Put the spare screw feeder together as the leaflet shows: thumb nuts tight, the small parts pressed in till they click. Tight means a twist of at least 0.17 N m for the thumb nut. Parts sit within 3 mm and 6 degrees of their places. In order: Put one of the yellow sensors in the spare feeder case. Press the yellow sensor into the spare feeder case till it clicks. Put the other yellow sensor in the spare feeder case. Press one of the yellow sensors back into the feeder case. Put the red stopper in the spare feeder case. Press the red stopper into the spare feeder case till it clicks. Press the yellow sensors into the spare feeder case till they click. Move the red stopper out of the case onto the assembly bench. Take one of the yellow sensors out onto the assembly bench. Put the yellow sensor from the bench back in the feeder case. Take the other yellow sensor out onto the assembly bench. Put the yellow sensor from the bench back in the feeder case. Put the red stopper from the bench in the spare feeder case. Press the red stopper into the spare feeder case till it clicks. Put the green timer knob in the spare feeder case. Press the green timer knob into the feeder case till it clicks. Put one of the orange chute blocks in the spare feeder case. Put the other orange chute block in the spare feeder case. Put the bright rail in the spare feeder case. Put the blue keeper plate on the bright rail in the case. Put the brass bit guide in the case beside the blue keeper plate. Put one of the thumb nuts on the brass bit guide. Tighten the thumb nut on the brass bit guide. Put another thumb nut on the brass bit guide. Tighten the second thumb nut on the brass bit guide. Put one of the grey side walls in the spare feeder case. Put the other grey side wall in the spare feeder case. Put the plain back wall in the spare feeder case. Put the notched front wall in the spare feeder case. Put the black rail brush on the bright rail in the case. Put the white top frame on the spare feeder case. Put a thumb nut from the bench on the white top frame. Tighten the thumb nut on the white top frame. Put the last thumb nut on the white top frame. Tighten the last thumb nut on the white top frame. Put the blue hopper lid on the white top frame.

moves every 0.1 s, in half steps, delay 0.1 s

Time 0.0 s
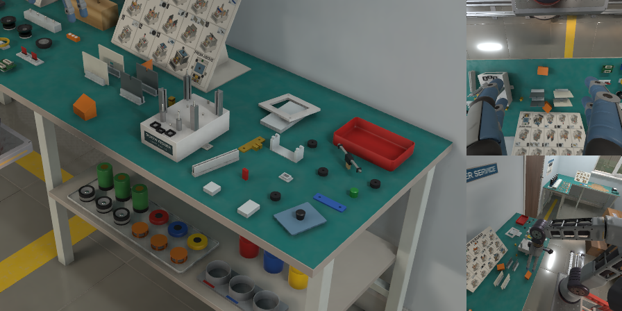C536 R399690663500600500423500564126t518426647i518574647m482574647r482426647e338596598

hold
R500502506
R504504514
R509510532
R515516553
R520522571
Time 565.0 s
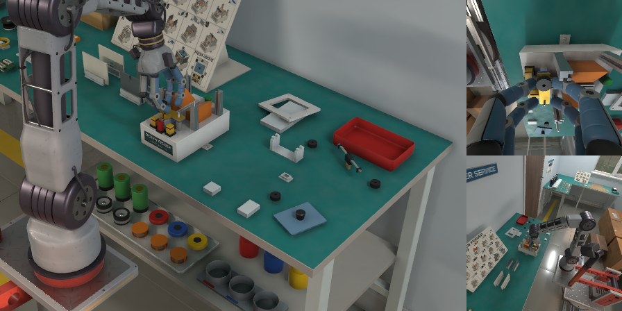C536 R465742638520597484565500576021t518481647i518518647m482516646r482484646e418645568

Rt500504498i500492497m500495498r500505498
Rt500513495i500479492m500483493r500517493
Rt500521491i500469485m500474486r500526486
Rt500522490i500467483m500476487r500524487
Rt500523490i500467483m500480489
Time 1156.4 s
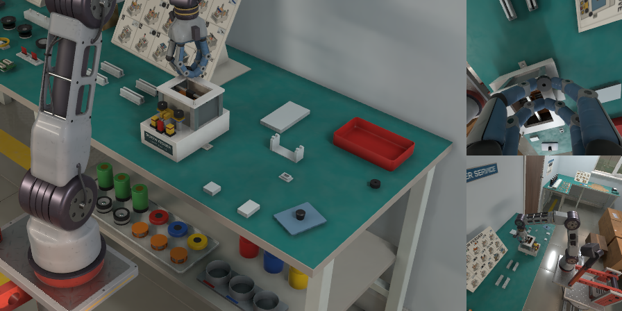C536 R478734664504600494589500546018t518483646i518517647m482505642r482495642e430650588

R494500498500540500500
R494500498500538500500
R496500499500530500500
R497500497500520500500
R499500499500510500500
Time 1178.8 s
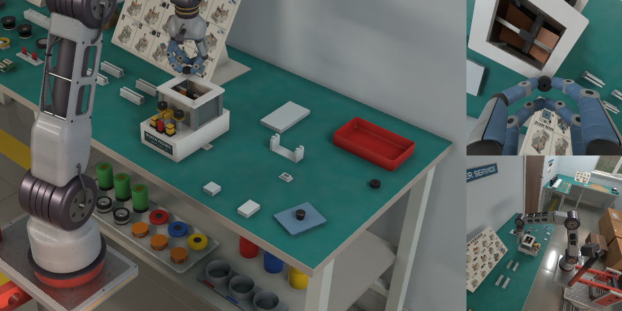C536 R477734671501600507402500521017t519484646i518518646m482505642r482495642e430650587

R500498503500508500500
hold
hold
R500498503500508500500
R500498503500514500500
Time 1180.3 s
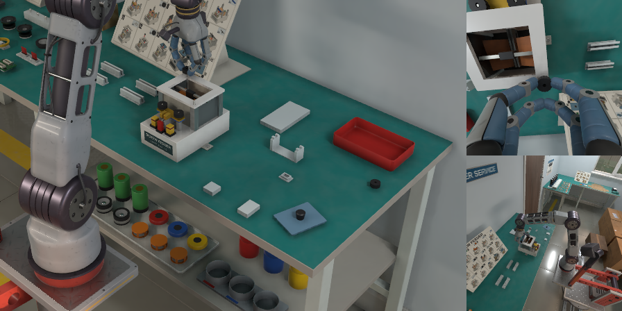C536 R479734670505600505434500575017t519484646i518517646m482505642r482495642e430650587

R504498501500532500500i501463480
R503498503500524500500i501463480
R503498503501512499500i501463480
Ri501464480
Ri502464480
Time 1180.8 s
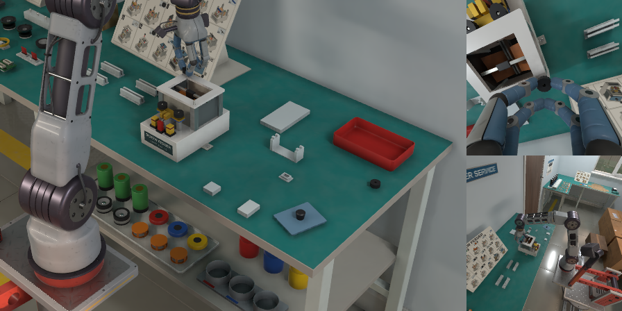C536 R480734669506600503450500586017t519484646i518517646m482505642r482495642e430650587

Ri502463480
Ri502463480
R503498505500504500500i502463480
R502498504500510500500i502463479
R503498503501520499500i502463479
R506498500503530500500i502464480
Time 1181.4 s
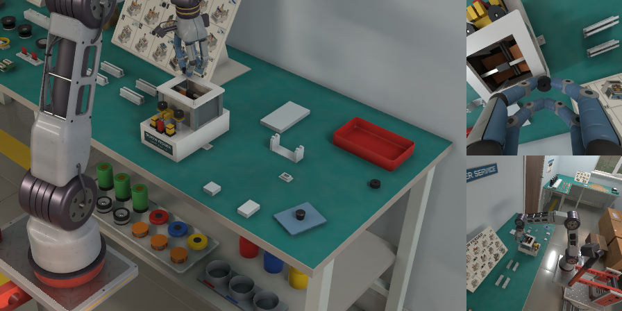C536 R480734669506600503455500589017t519484646i518517646m482505642r482495642e430650587

R504498498503538500500i502464480
R504498498500540500500i502464480
R504498498500540500500i502464480
R504498498500540500500i502464480
R505498497501540499500i502464480
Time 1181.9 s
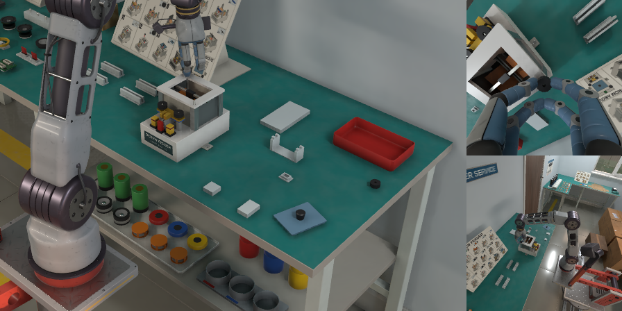C536 R480734668506600501486500599017t519484646i518517646m482505642r482495642e430650587

R503498497501540499500i502464480
R503498497500540500500i502464480
R503498497500540500500i502464480
R503498497500536500500i502464479
R503498497501528499500i502464480
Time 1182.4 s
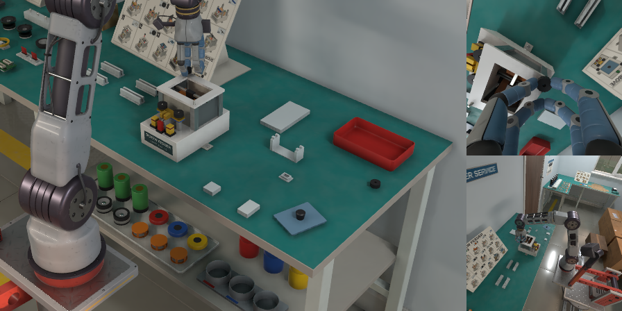C536 R480734667507600499518500598017t519484646i518517646m482505642r482495642e430650587

R503498500501518499500i502464480
Ri502464480
Ri502464480
Ri502464480
Ri502464480
R504498501500502500500i502464480
R503498500500508500500i502464480
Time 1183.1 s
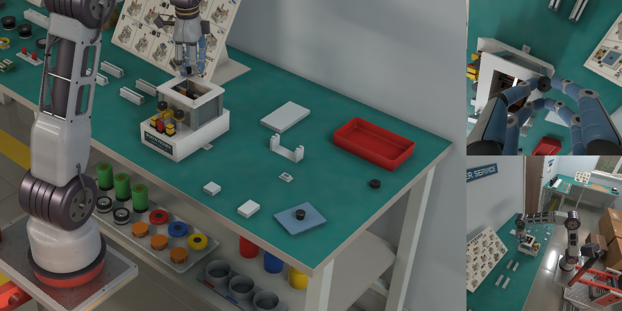C536 R480734666507600498526500597017t519484646i518517646m482505642r482495642e430650587

R503498500500514500500i502464480
R503498497500524500500i502464480
R501498496500534500500i502464480
R501498496501540499500i502464480
R501498496501540499500i502463480
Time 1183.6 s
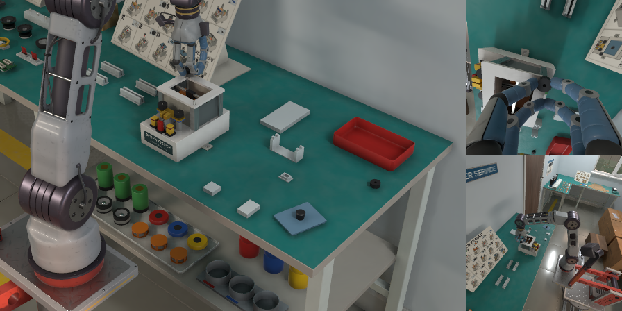C536 R479734666506600497546500589017t519484646i518517646m482505642r482495642e430650587

R501498496500540500500i502464480
R501498496500540500500i502464480
R501498496500540500500i502464479
R501498496500540500500i502464480
R500500494500542500500i502464480
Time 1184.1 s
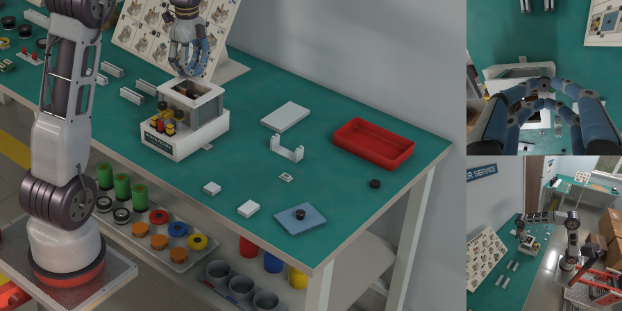C536 R479734665504600495572500569017t519484646i518517646m482505642r482495642e430650588

R500500494500540500500i502464480
R501500496499532499500i502464480
R503500497499522499500i502463479
Ri502464480
Ri502464480
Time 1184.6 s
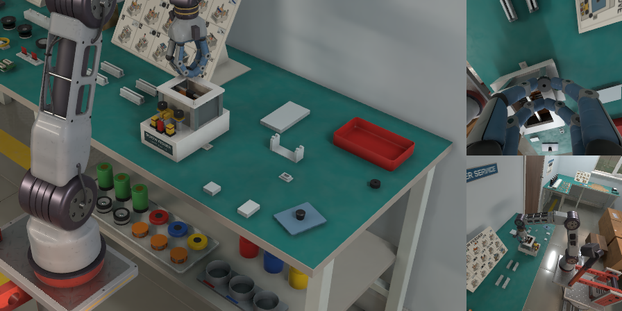C536 R478734664503600494586500551017t519484646i518517646m482505642r482495642e430650588

R504500498500502500500i502464480
Ri502464480
Ri502464480
R503500497501504499500i502464480
R503500497501510499500i502464480
R501500496499520499500i502464480
R500500497499530499500i502464480
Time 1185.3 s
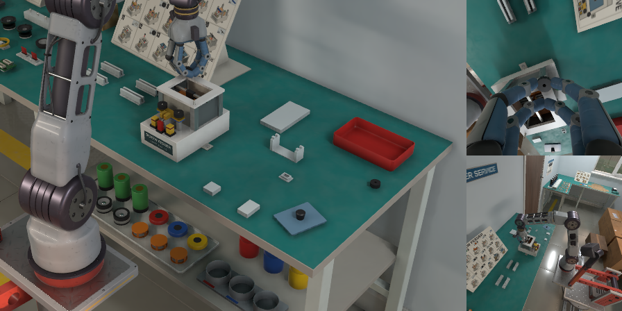C536 R478734664503600495588500547017t519484646i518517646m482505642r482495642e430650588

R498498496500538500500i502464480
R498498496500540500500i502464480
R498498496500540500500i502464480
R498498496499540499500i502464480
R497498495500540500500i502464480
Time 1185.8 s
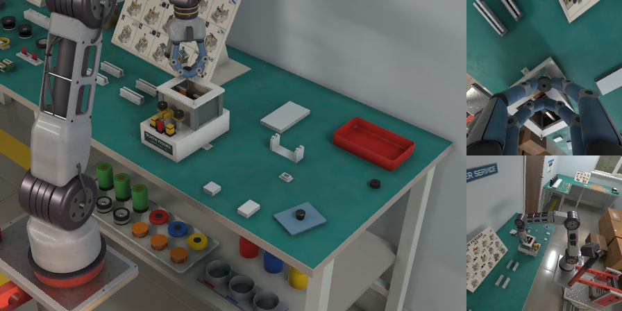C536 R477734664501600494598500517017t519484646i518517646m482505642r482495642e430650588

R496498496500540500500i502464480
R496498496500540500500i502463480
R497498497499540499500i502463480
R497498497499536499500i502463479
R497498497500528500500i502464479
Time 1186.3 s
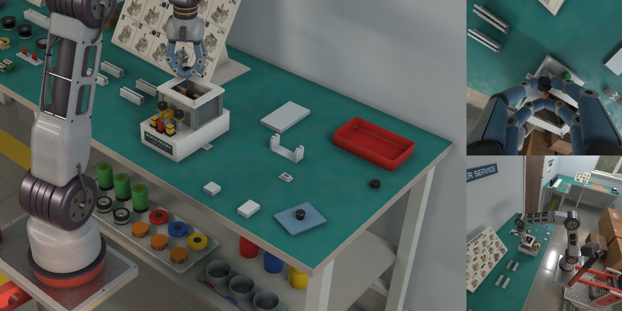C536 R476734664499600493599500484017t519484646i518517646m482505642r482495642e430650588

R498498496500518500500i502464480
Ri502464479
Ri502464480
Ri502464479
Ri502464479
R501498496500502500500i502464479
R498498496500506500500i502464480
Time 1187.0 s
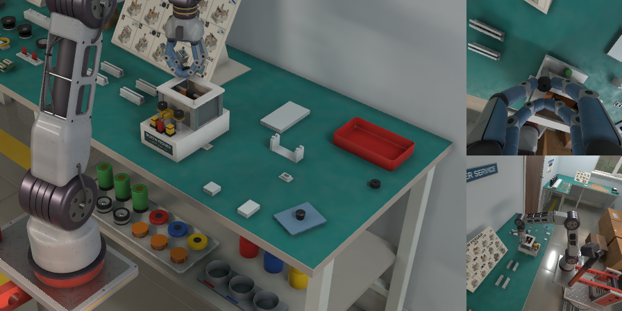C536 R475734664499600493597500474017t519484646i518517646m482505642r482495642e431650588

R498498496500514500500i502464480
R497498497500524500500i502463479
R497498497500534500500i502463479
R494498498499538499500i502463479
R494498498499540499500i502464480
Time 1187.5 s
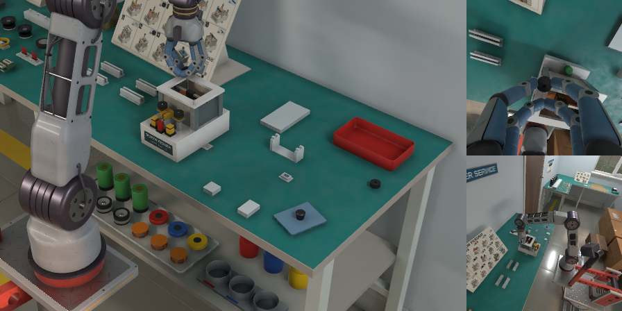C536 R474734664497600494590500457017t519484646i518517646m482505642r482495642e430650588

R496498499499540501500i502464479
R496498499499542501500i502463479
R496498499500540500500i502464479
R496498499500540500500i502464480
R494498500500540500500i502464480
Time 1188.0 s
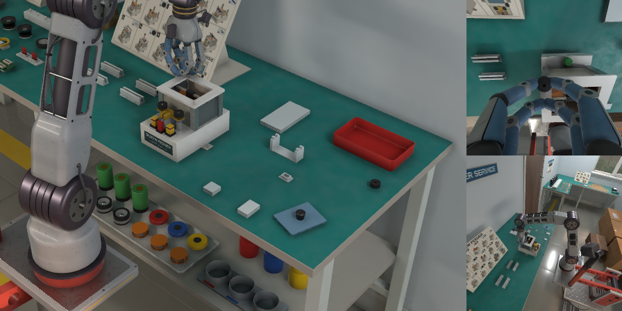C536 R473734665495600495571500430017t519484646i518517646m482505642r482495642e431650588

R494498500500540500500i502464480
R494498500500532500500i502464480
R497498500500522500500i502464479
R499498499497512500500i502464479
Ri502464479
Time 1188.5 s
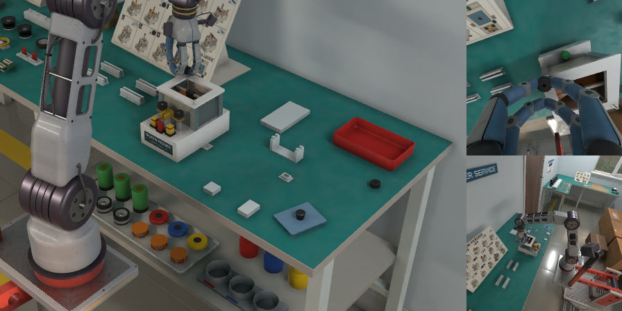C536 R473734666494600497551500414017t518484646i518517646m482505642r482495642e431650588

R497498497500502500500i502464480
Ri502464480
Ri502463479
Ri502464479
R497498497500504500500i502464479
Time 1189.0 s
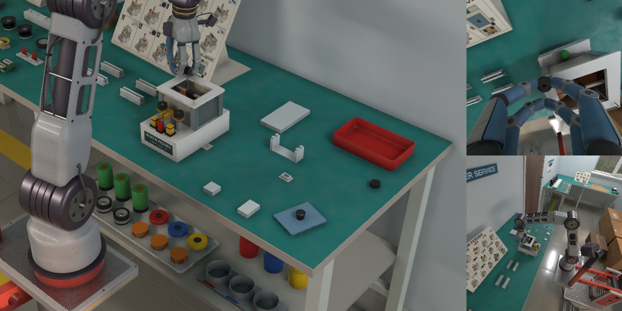C536 R473734666494600497550500413017t518484646i518517646m482505642r482495642e431650588

R499498499500510500500i502464479
R497498500499518501500i501464479
R496498502499528501500i501464480
R496498502500536500500i501464480
R496498502500540500500i501463479
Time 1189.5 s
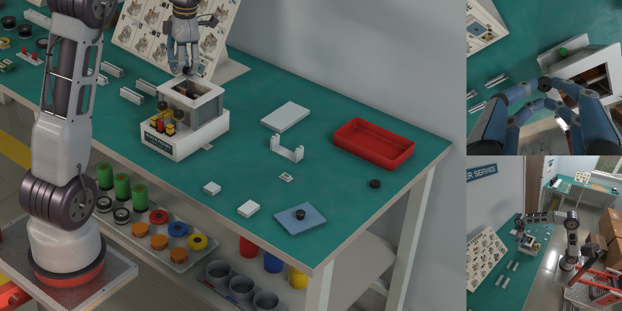C536 R473734666493600498534500406017t518484646i518517646m482505642r482495642e431650588

R496498502500540500500i501463479
R497498503500540500500i501464479
R497498503500540500500i501464479
R497500503500540500500i501464480
R497500503500540500500i501464480
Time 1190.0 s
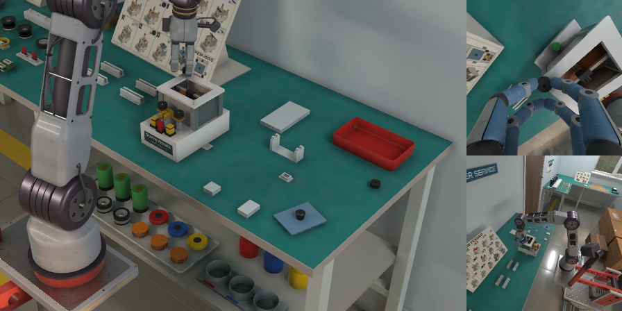C536 R473734668493600500502500400017t518484646i518517646m482505642r482495642e431650588

R497498503499540501500i501464480
R497498503499534501500i501464480
R496498502500526500500i501464479
R496498502500518500500
hold
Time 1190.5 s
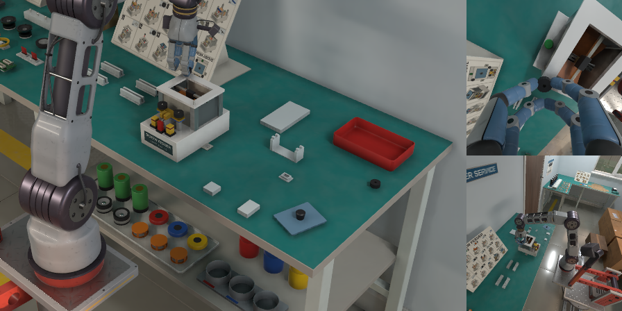C536 R473734668493600502477500403017t518484646i518517646m482505642r482495642e431650588

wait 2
Rt500515494i501480492m500487493r500513493
Rt499500500i500499500m500499500r500501500
Rt500499500i500501500m500501500r500499500
hold
Rt500500499i500500499m500500499r500500499
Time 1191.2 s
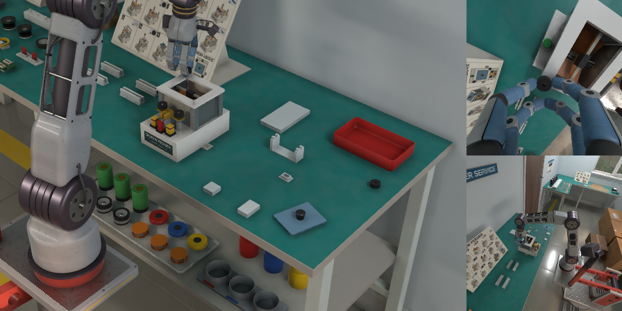C536 R472734669493600502476500403022t518481647i518520647m482507643r482493643e431650588

Rm500500499r500500499
Rt500496499i500504499m500505500r500495500
Rt500492500i500508500m500513503r500487503
Rt501492500m500514504r500486504
Rt501497500i500503500m500512503r500488503
Rt500501500i500499500
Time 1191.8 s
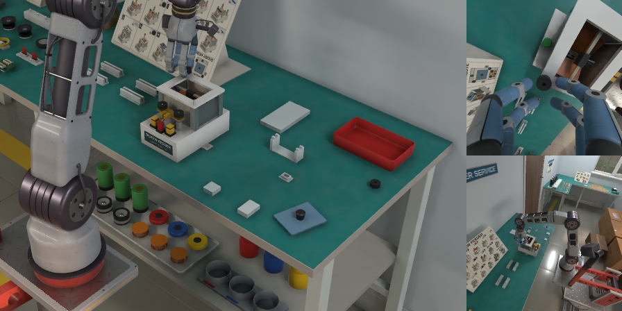C536 R472734669493600502475500403038t518473646i518527646m482520646r482479646e431650588

Rm500504501r500496501
hold
hold
R500500497500494500500m500501500r500499500
R500500497500488500500
R500500497500478500500
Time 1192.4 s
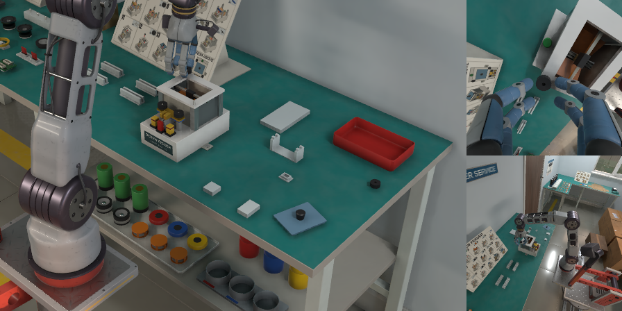C536 R472734668493600501479500402034t518475646i518525646m482525646r482475647e431650588

R500500497500470500500
R500500494500464500500
R500500494500462500500
R501500496500460500500
R501500496500460500500
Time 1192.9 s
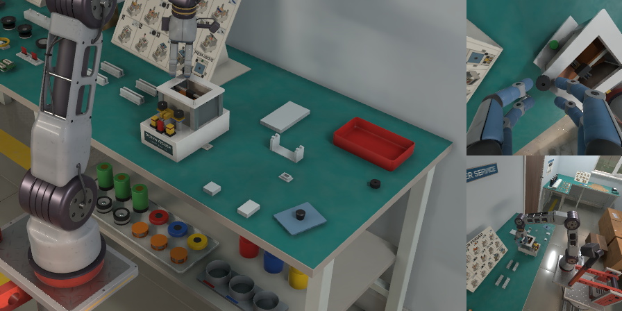C536 R472734667493600499509500400034t518475646i518525646m482525646r482475647e431650588

R501500496500460500500
R500500494500460500500
R501500496500460500500
R502500494500462500500
R504500496500462500500
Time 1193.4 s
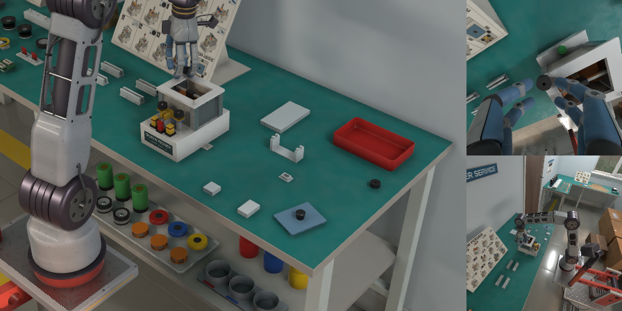C536 R472734666493600497542500409034t518475646i518525646m482525646r482475647e431650588

R502500494500462500500
R502500494500462500500
R501500496500464500500
R503500497500472500500
R501500499500482500500
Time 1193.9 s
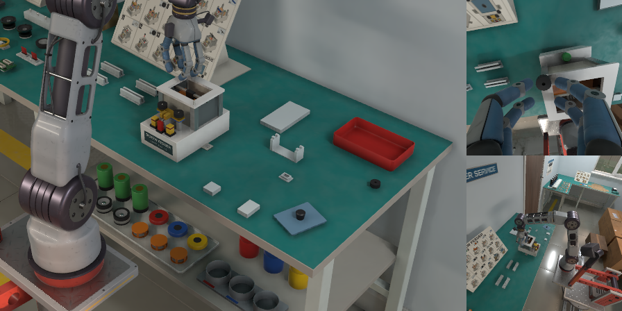C536 R473734665495600495568500426034t518475646i518525646m482525646r482475647e431650588

R501500499500492500500
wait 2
Rt500501500m500499500r500502500
Rt500505500i500496500m500495500r500505500
Rt500508500i500492500m500492500r500509500
Rt500510500i500490500m500489500r500511500
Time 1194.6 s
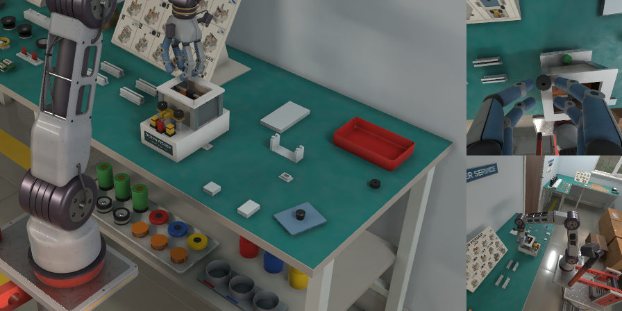C536 R473734664495600495570500429026t518480646i518522646m482521646r482479647e431650588

Rt500504500i500490500m500495500r500505500
Rt500499500i500501500m500495500r500505500
Rt500508497i500491497m500492497r500509497
Rt500521491i500473487m500475487r500526487
Rt500532483i500459475m500463475r500537474
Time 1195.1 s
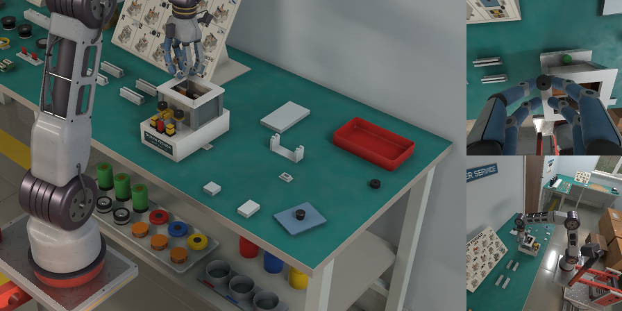C536 R473734664495600495570500429019t518482647i518517646m482507643r482494644e431650588

Rt500534481i500456471m500467476r500533475
hold
R500500500500504500500
R499500501500512500500
R499500501500520500500
R499500501500526500500
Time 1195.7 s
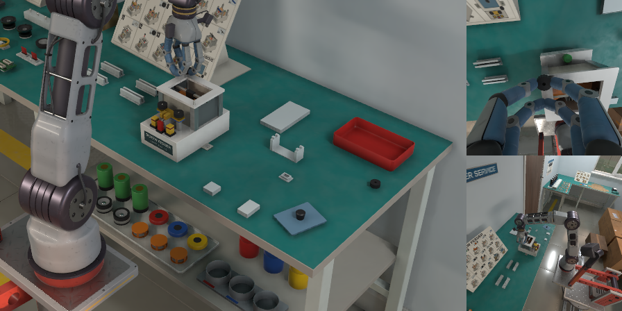C536 R473734665494600495566500425017t518484646i518517646m482505642r482496642e431650588

R499500501500524500500
R499500501499518499500
R500500500499510499500
R500500500
hold
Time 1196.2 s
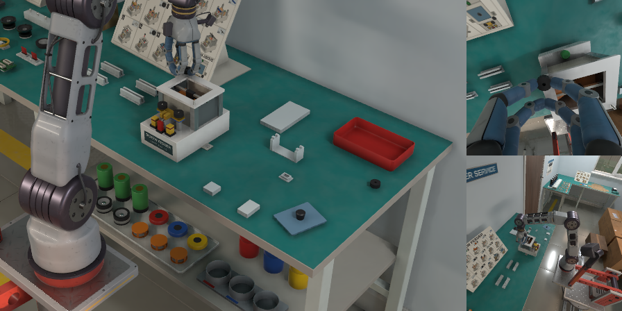C536 R473734665494600495555499416017t517483646i518517646m482505642r482496642e431650588

hold
R500500500500508500500
R499500501500514500500
R499500501500522500500
R499500501500526500500
R499500501500526500500
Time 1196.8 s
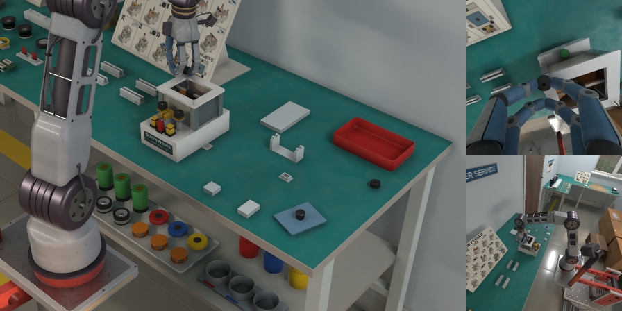C536 R472734666494600496546499411017t517484646i518517646m482505642r482496642e431650588

R499500501500520500500
R500500500500512500500
R500500500
hold
Rt502533481i499457471
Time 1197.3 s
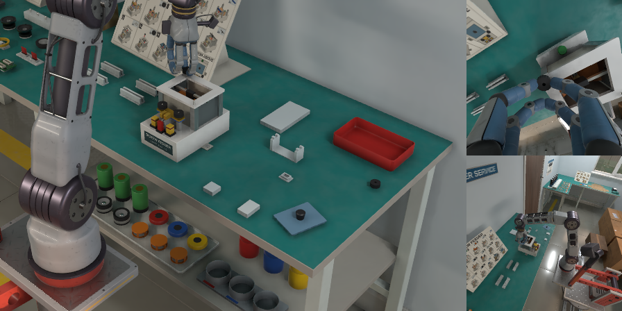C536 R472734666493600497536500407017t517484646i518517646m482505642r482496642e431650588

Ri499456471
R500500500500504500500i498456471
R500500500500510500500i498456471
R499500501500518500500i498456471
R500500503500526500500i498456471
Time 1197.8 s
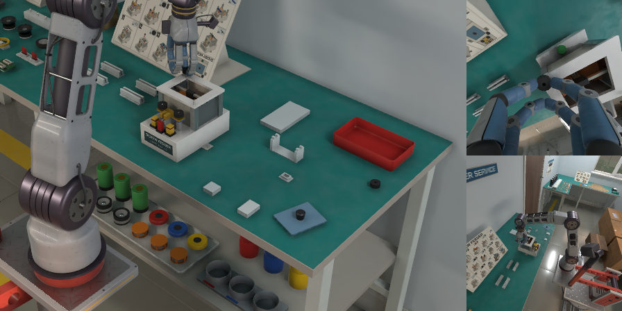C536 R472734666493600497531500405017t517484646i518517646m482505642r482496642e431650588

R500500503500528500500i498456471
R500500503500524500500i498456471
R500500500500516500500i498456471
Ri498456471
Ri498456471
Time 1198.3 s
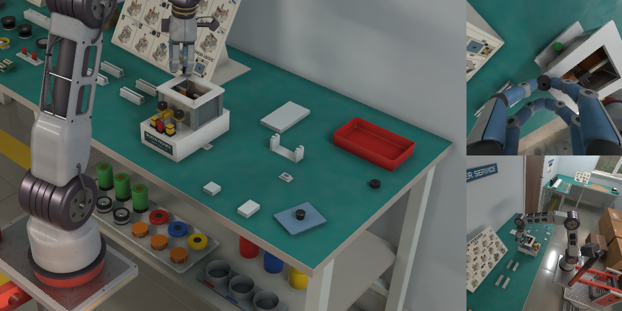C536 R472734667493600499516500401017t517483646i518517646m482505642r482496642e431650588

Ri498457471
Ri498457471
Ri498457471
R500500500500508500500i498457471
R500500500500514500500i498457471
R500500503500522500500i497457471
R500500503499528499500i497457471
R500500503499526499500i497457471
